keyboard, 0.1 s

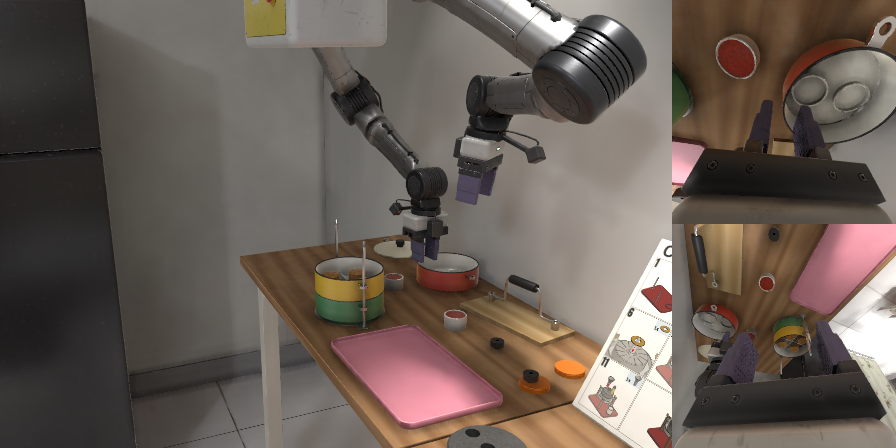R 252 258 1113, -12 99 7, -52 0 -85, 70. L 206 478 1403, 0 100 0, 88 0 47, 28. Base. Camera 562, 0 27 96, 100 1 0

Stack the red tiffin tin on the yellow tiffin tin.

L> a1 f8 w2
